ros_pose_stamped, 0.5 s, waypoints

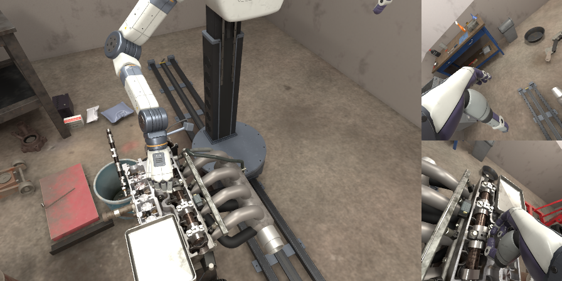R 433 -480 745, 0 1 -100, 96 -28 0, 0, tips 17 34 106, 19 56 108, 6 43 73, -10 40 65, -22 39 59. L 625 -14 1258, 0 0 -100, -100 0 0, 96, tips 15 12 123, 21 -106 124, 4 -106 125, -13 -107 122, -28 -104 102. Base. Camera 920 -563 1474, -61 29 -74, 44 90 -1
right_pose: {position: {x: 0.4327, y: -0.4801, z: 0.7452}, orientation: {x: -0.800, y: -0.599, z: -0.002, w: 0.002}}
right_gripper: {position: 0.0003}
right_thumb: {thumb_x: 0.0169, thumb_y: 0.0342, thumb_z: 0.1059}
right_index: {index_x: 0.0186, index_y: 0.0556, index_z: 0.1077}
right_middle: {middle_x: 0.0059, middle_y: 0.0434, middle_z: 0.0732}
right_ring: {ring_x: -0.0097, ring_y: 0.0403, ring_z: 0.0654}
right_little: {little_x: -0.0215, little_y: 0.0389, little_z: 0.0591}
left_pose: {position: {x: 0.6253, y: -0.0135, z: 1.2580}, orientation: {x: 0.707, y: -0.707, z: -0.001, w: 0.000}}
left_gripper: {position: 0.0960}
left_thumb: {thumb_x: 0.0150, thumb_y: 0.0120, thumb_z: 0.1231}
left_index: {index_x: 0.0211, index_y: -0.1056, index_z: 0.1242}
left_middle: {middle_x: 0.0040, middle_y: -0.1062, middle_z: 0.1253}
left_ring: {ring_x: -0.0126, ring_y: -0.1069, ring_z: 0.1215}
left_little: {little_x: -0.0282, little_y: -0.1044, little_z: 0.1022}
base: {forward: 0.0000, left: 0.0000, turn_left: 0.000}

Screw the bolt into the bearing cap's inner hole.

right_pose: {position: {x: 0.4290, y: -0.4785, z: 0.7451}, orientation: {x: -0.994, y: -0.113, z: 0.000, w: -0.001}}
right_gripper: {position: 0.0000}
right_thumb: {thumb_x: 0.0184, thumb_y: 0.0407, thumb_z: 0.1039}
right_index: {index_x: 0.0199, index_y: 0.0482, index_z: 0.1048}
right_middle: {middle_x: 0.0060, middle_y: 0.0435, middle_z: 0.0673}
right_ring: {ring_x: -0.0096, ring_y: 0.0403, ring_z: 0.0602}
right_little: {little_x: -0.0210, little_y: 0.0399, little_z: 0.0549}
left_pose: {position: {x: 0.6249, y: -0.0129, z: 1.2583}, orientation: {x: 0.707, y: -0.707, z: 0.000, w: 0.000}}
base: {forward: -0.0001, left: 0.0000, turn_left: 0.000}
